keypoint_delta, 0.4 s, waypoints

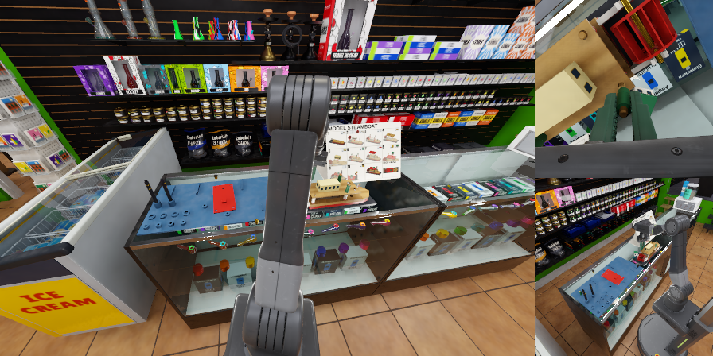R 185 453 636, 1 100 1, -93 0 36, 13. Head 4 36. Camera 579, 0 59 81, 100 0 0

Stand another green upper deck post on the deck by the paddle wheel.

R500510499494499499508499494 E501500
